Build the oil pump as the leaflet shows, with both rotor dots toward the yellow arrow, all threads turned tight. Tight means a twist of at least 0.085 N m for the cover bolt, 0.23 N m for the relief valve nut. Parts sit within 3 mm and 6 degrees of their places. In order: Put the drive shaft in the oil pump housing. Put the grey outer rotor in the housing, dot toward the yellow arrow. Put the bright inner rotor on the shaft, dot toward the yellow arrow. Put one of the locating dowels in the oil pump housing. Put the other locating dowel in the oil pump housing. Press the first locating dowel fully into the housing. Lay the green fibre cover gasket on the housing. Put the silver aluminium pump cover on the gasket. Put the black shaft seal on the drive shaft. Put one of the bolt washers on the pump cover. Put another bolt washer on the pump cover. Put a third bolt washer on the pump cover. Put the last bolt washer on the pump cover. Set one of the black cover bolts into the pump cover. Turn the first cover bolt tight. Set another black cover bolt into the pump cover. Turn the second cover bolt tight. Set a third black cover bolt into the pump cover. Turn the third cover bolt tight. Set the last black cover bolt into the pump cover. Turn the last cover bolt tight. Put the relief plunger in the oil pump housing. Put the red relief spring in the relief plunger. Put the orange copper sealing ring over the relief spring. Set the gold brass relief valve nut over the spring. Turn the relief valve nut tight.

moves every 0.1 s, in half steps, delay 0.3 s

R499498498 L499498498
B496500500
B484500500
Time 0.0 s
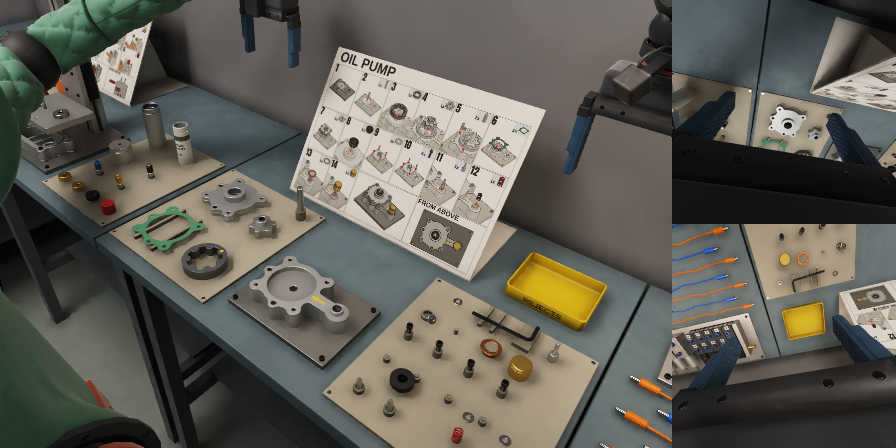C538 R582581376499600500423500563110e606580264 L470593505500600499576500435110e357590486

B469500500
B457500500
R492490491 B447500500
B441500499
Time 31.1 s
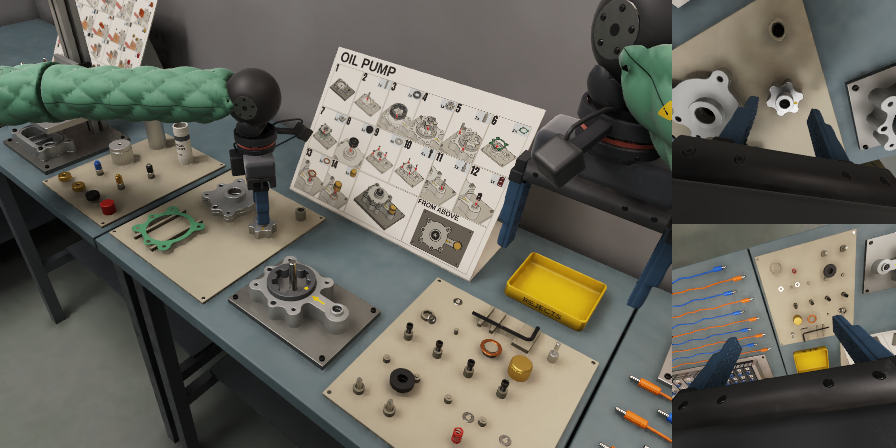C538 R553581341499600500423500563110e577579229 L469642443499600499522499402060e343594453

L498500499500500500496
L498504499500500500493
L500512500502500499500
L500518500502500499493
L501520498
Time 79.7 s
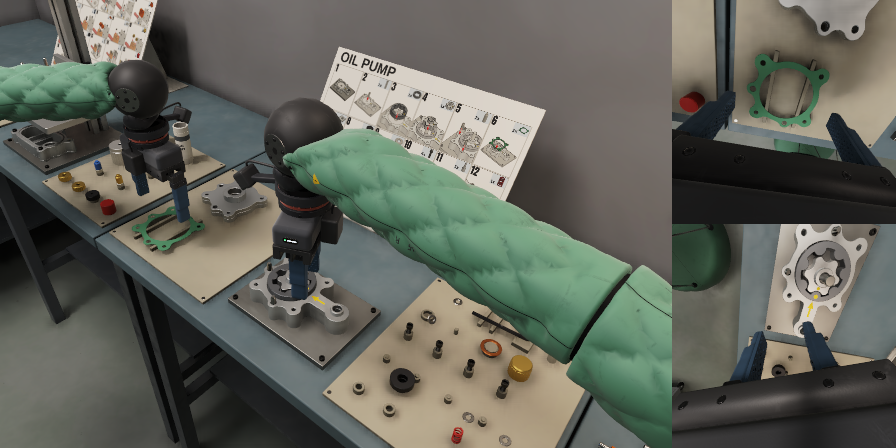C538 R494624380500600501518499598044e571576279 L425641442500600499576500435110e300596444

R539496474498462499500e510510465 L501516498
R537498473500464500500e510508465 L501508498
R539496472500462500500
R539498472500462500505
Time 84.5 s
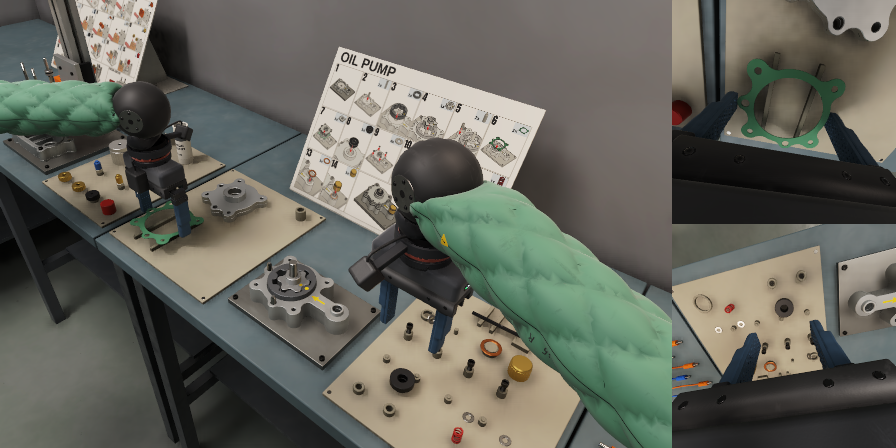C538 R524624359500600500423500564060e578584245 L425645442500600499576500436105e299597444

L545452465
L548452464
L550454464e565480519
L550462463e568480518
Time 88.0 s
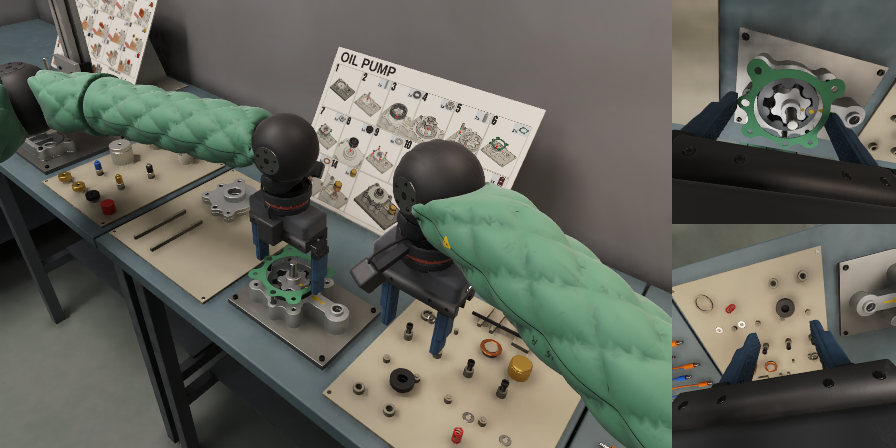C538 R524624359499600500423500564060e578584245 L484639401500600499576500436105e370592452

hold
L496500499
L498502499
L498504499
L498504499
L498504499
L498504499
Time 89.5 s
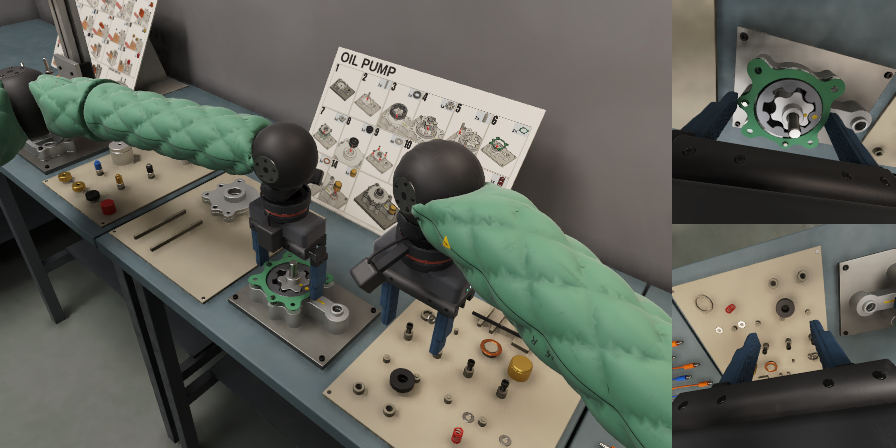C538 R524624359499600500423500564060e578584245 L484643401500600499576500436105e370594452

L496502499
hold
hold
L498498499
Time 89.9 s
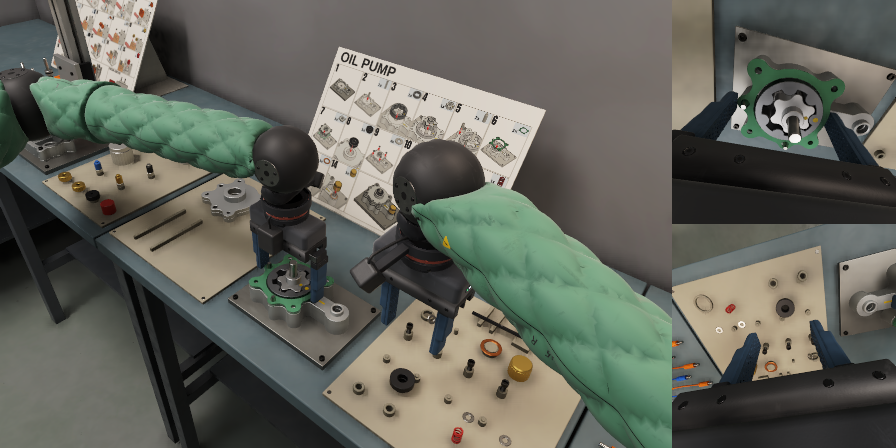C538 R524624359499600500423500564060e578584245 L484644401500600499576500436105e370595452

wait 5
L498498499500500500505
hold
hold
hold
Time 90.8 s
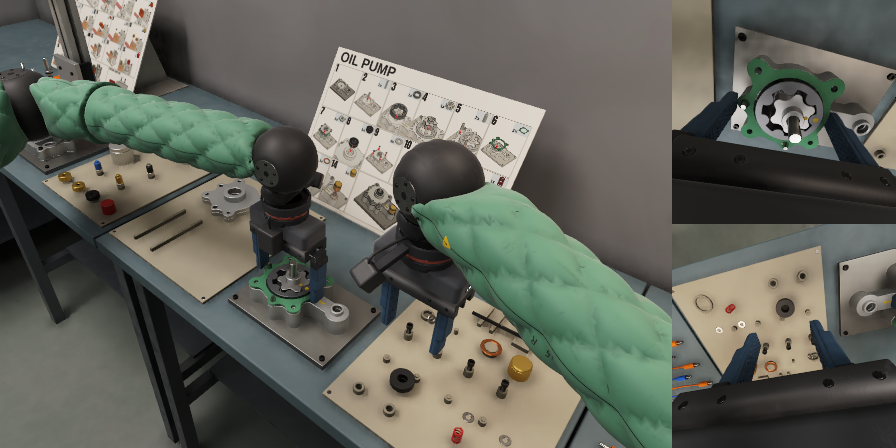C538 R524624359499600500423500564060e578584245 L484644401500600499576500436105e370595452

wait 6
L496492501
L496486501
L498476499
L498468499
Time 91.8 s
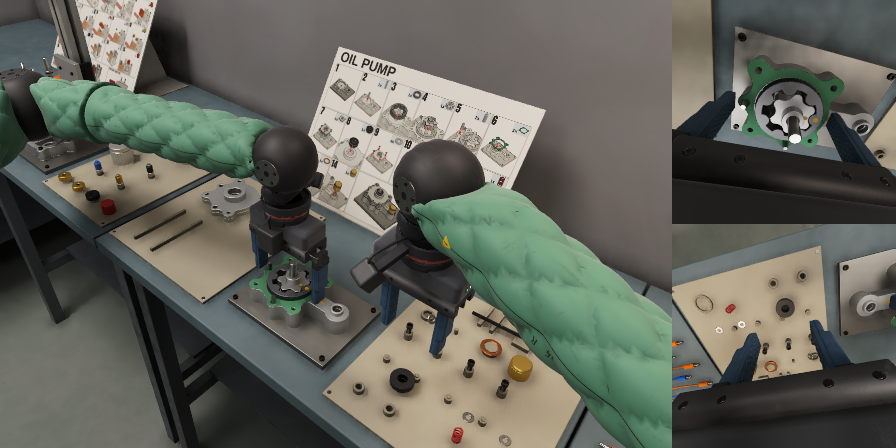C538 R524624359499600500423500564060e578584245 L484644401500600499576500436110e370595452

L498460499
L498456499
L498458499
L498464499502502501500
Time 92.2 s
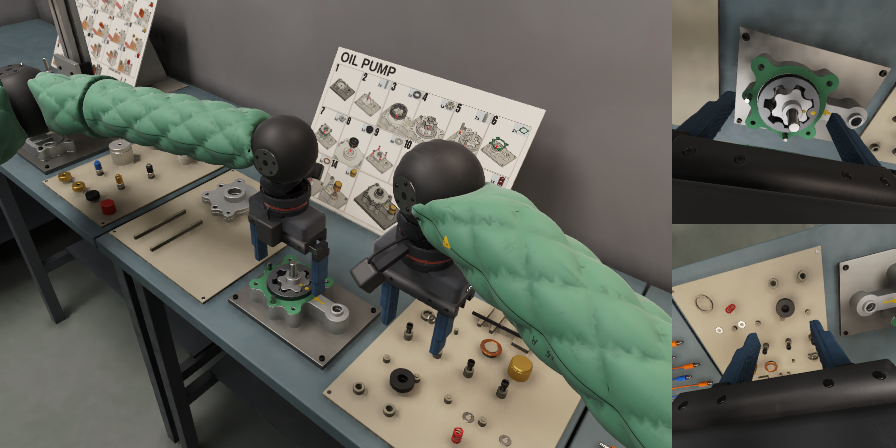C538 R525624359499600500423500564060e578584245 L484638401500600499576500436110e370592452

L496472501
L496480499
hold
L498496499
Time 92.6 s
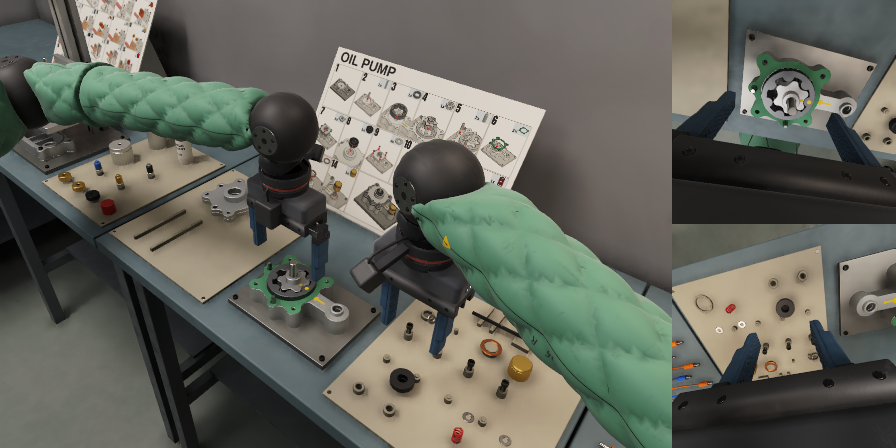C538 R524624359499600500423500564060e578584245 L484631401499600500576501435110e371589452

hold
hold
L494494507499500498497
L489492518
L480488534
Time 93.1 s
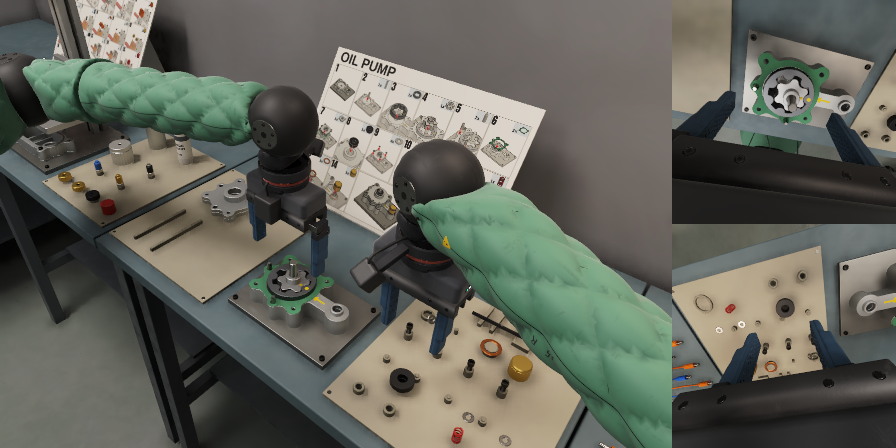C538 R524624359499600500423500564060e578584245 L484630401499600500576501435110e371589452

L473486549500500500497e463496504
L467490563500502500500
L462498574500504500497
L459504578500506500500
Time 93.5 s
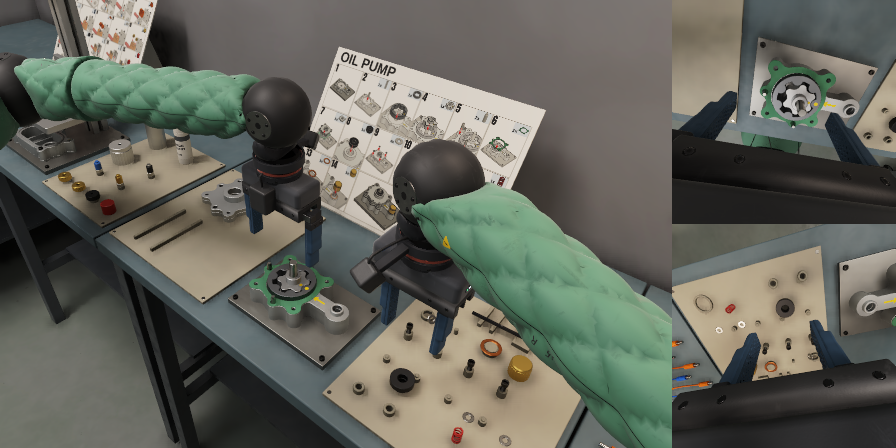C538 R524624359499600500423500564060e578584245 L481629407500600499576499435104e365588452

L459504578500506500497
L459502578500506500500
L459502578500506500497e450508500
L459502576500506500500e454506499
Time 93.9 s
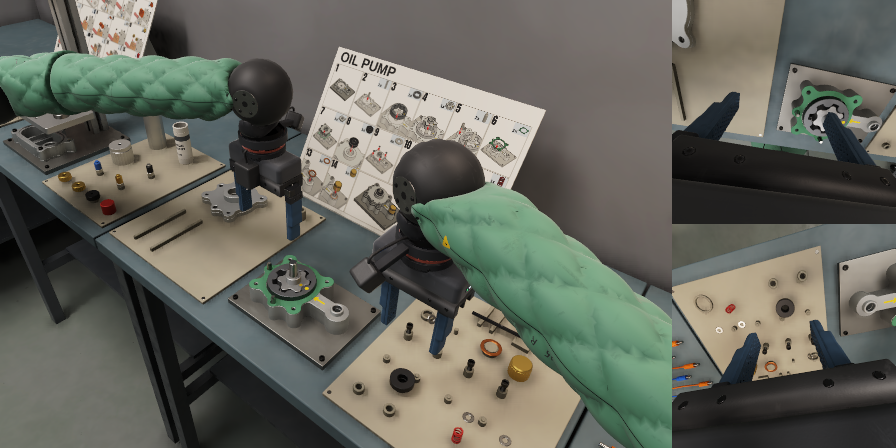C538 R524624359499600500423500564060e578584245 L473629423500600499573499432098e352590453

L461500576502506501497e459508498
L461502576502506501500e465510498
L461504578500506500497e463512498
L461500578500506500500e468506497
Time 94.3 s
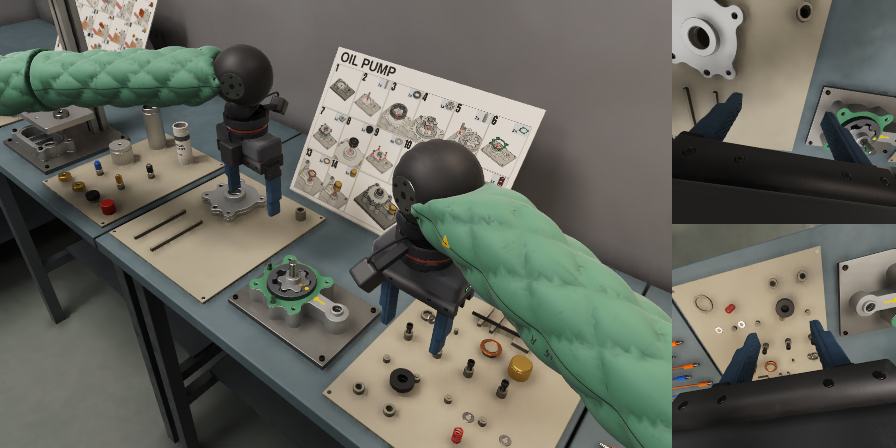C538 R524624359500600500423500564060e578584245 L465630439500600499570499429092e341590453

L460506574500506500497e468510497
L464510573502506501500
L466520567502506499497
L478544541
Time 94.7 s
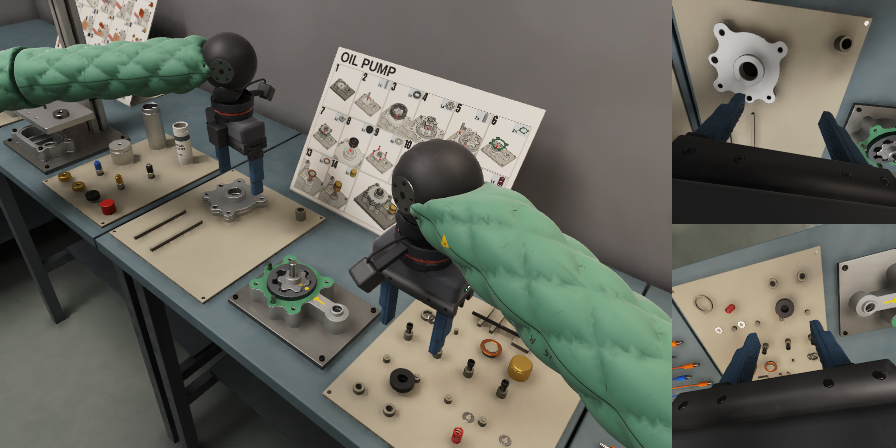C538 R524625359499600500423500564060e578584245 L457632455500600498567499426086e332592452

L491550516500500500497
L500542500
L501526498502500501497
L499512496
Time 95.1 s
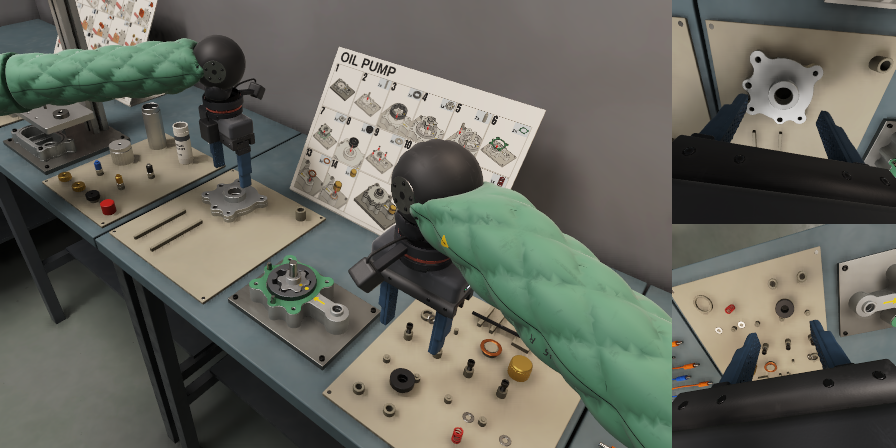C538 R524624359500600500423500564060e578583245 L453639465500600499565499424080e327595452

L499502498500500500497
L499496498
L501496498500500500497
hold
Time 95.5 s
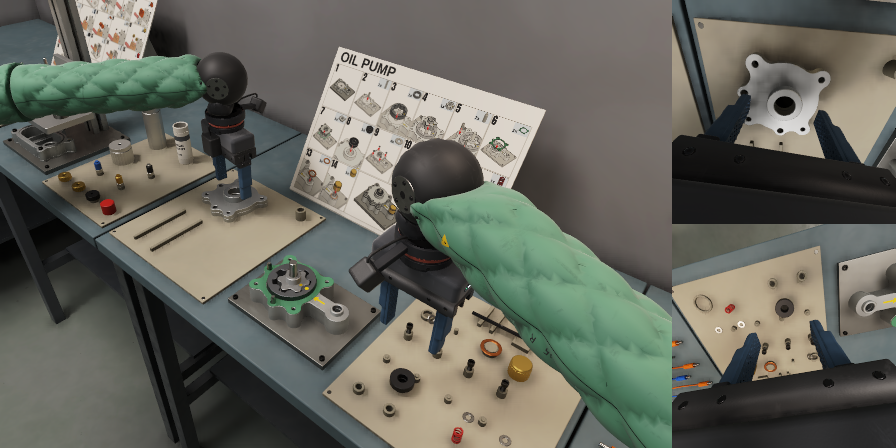C538 R524624359500600500423500564060e578583245 L453643465500600499565499424074e327597452

L499496498500500500497
L499496496
L501496496500500500497
hold
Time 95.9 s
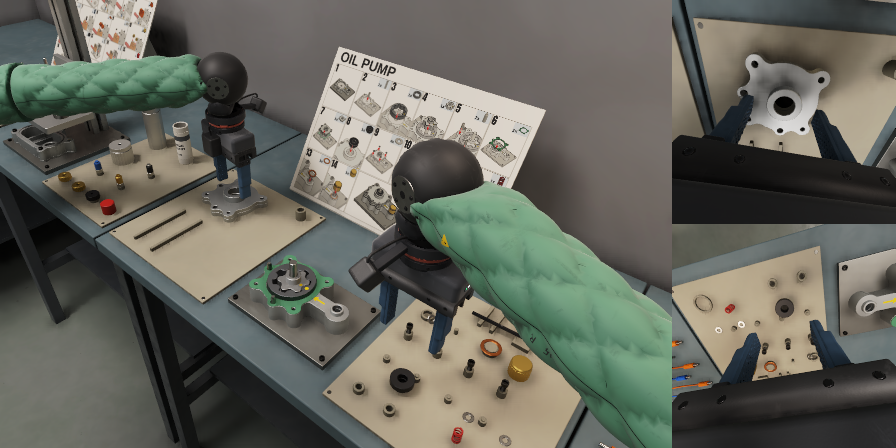C538 R524624359500600500423500564060e578583245 L453643465500600499565499424068e327597452

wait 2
L499498498
L499502498501500498493
L498508499
L498512499502500501497
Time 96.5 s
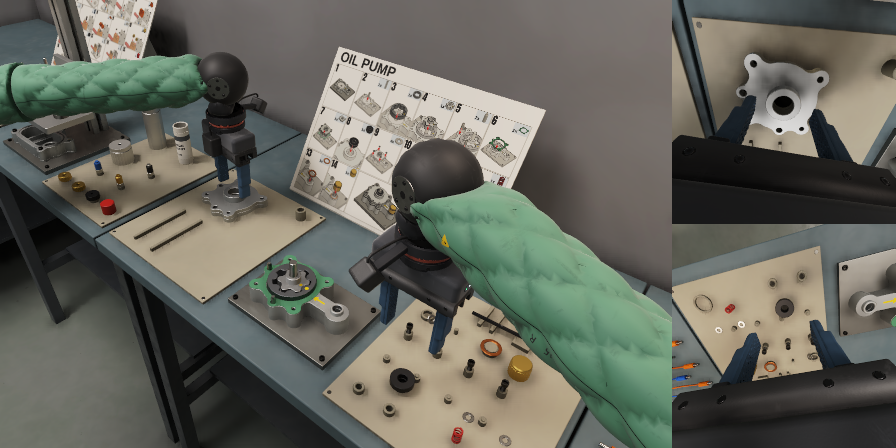C538 R524624359500600500423500564060e578583245 L453643464500600499565499424065e327597452

L500514500
L501514498
L501510498
L499506498
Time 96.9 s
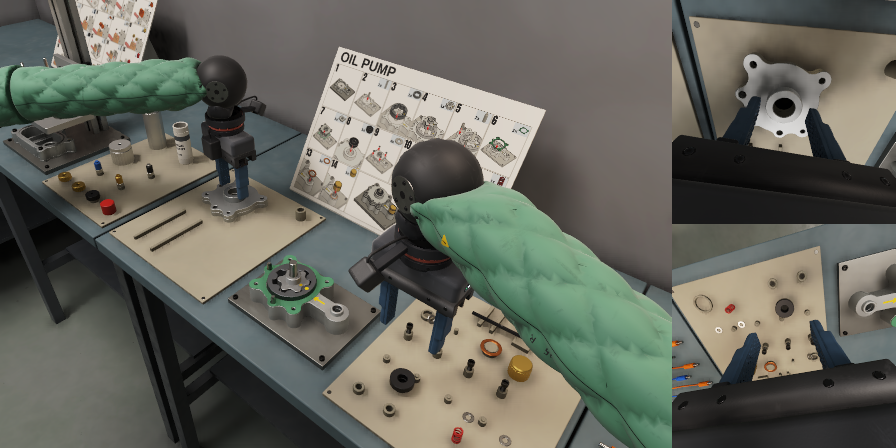C538 R524624359500600500423500564060e578583245 L453645464500600500565500424055e327598452

hold
L499498498500500500503
L501496498500500500460
L501496498500500500460
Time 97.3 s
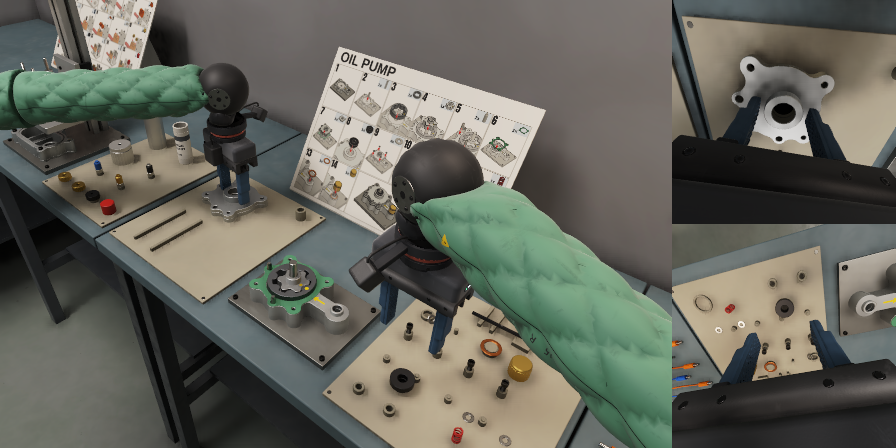C538 R524624359500600500423500564060e578583245 L453648464500600500565500424055e327599451

L501498498500500500460
L499498498500500500490
L499498498500500500490
L499498498500500500490
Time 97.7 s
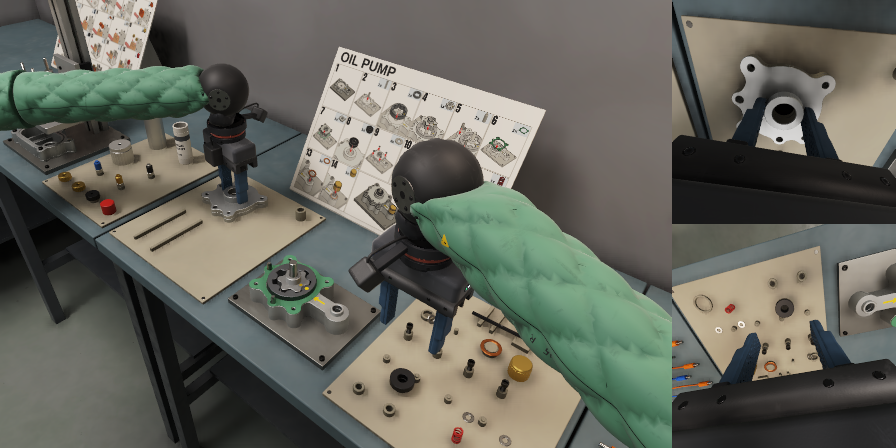C538 R524624359500600500423500564060e578583245 L453648464500600499565500424044e327599452

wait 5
L501490498
L501480498
L501462498
L500448494
L507438481
L516436465500498500500e529478506
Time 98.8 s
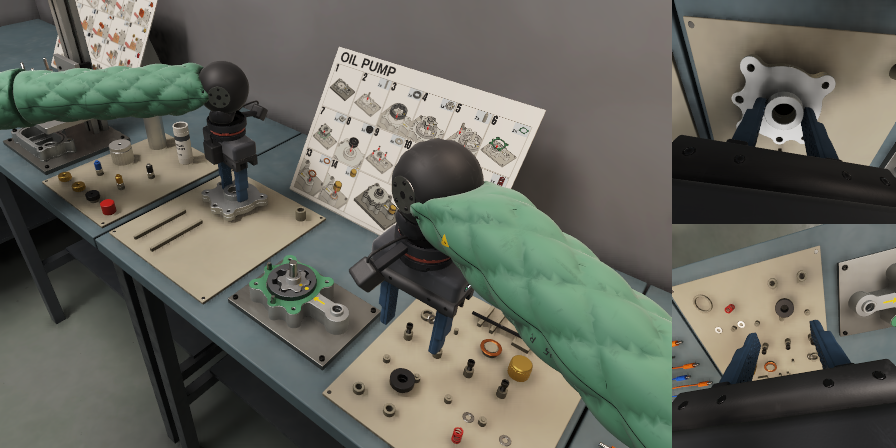C538 R524624359499600500423500564060e578583245 L453645464500600499565499424044e327598452

L524442453500496500500e536480506
L525450449500496500500e538482505
L526454445500496500500e538484505
L526454445500496500500
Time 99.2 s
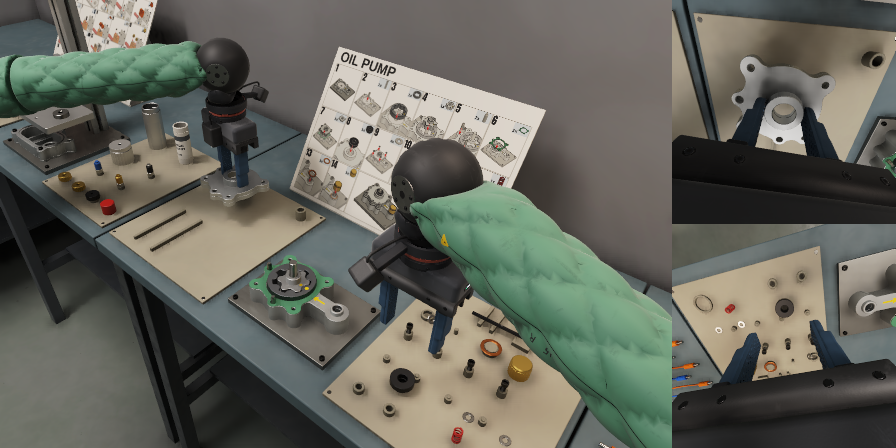C538 R524624359500600500423500564060e578582245 L456633459500600499566499425044e331594452

L527456443500496500500
L529460442500496500500
L528474439500496500500
L531488436500496500500
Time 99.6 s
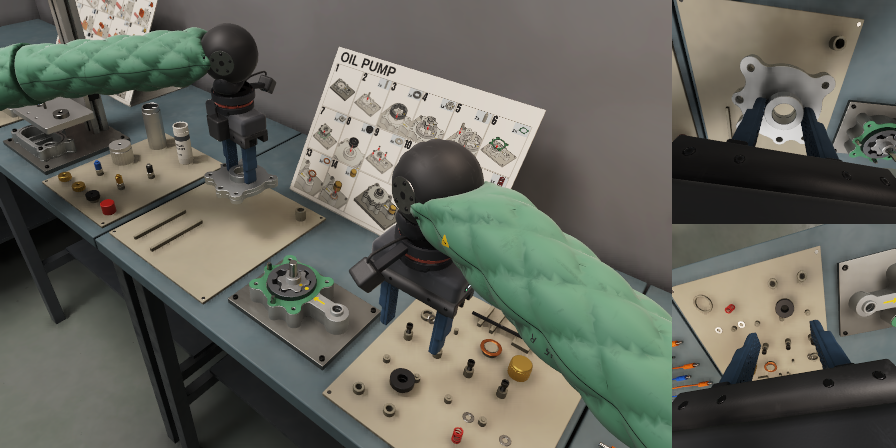C538 R524624359499600500423500564060e578583245 L462625448500600499568499427044e337590453

L531496436500496500500e549498502
L531498436500496500500e548498501
L529496436500496500500e550496500
L530494434500496500500
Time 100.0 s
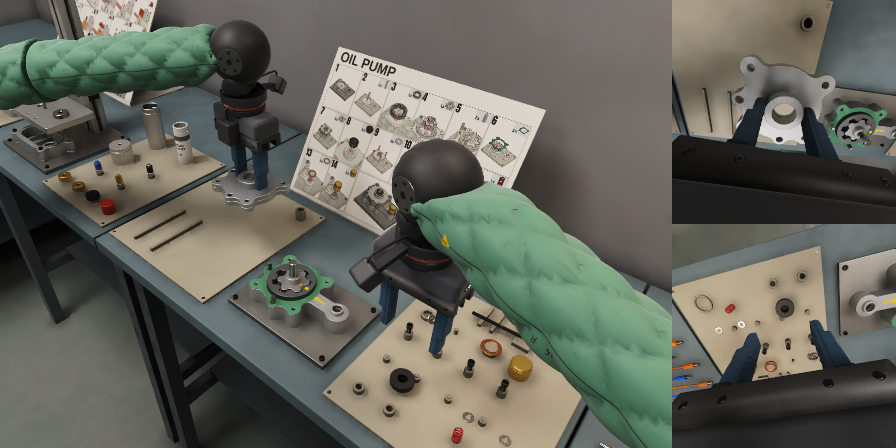C538 R524624359499600500423500564060e578583245 L468623435500600500570500429044e345588453

L529494436500496500500
L532496434500496500500
L532498434500496500500
L530496432500496500500
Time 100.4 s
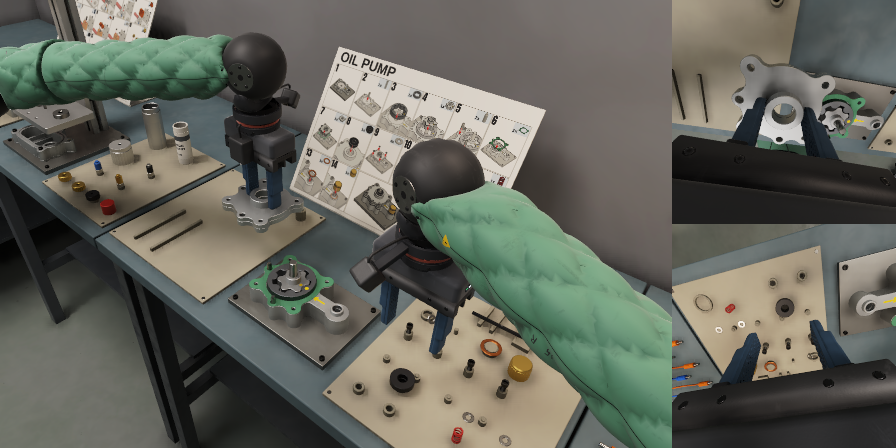C538 R524624359499600500423500564060e578583245 L475622422500600500573500431044e355587453

L530496434500496500500
L529498437499496498500
L526512445499496498500e550508494
L519528456e539514495
